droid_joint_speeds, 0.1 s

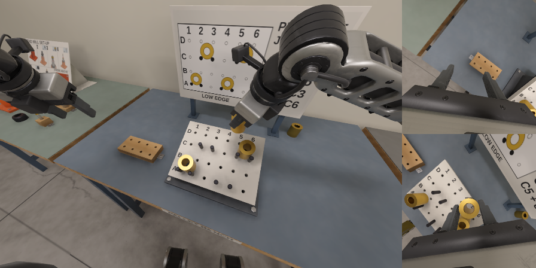R joints 87 34 -68 124 -109 97 28, 420 -65 215, 47 17 -86, 76 -58 30, 43. L joints 80 89 -58 126 -97 90 46, 388 380 219, 43 8 -90, 18 -98 0, 68. Torso joints 377. Base. Head 6 44. Camera 122 8 433, 71 7 -70, 10 -99 0

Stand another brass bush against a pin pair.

[0.07, -0.63, -0.23, -0.06, -0.20, 0.00, 0.00, 0.70, 0.00, -0.01, 0.00, 0.00, 0.00, 0.01, 0.00, 0.38, 0.000, 0.000, 0.000, 0.00, 0.00, 0.00]
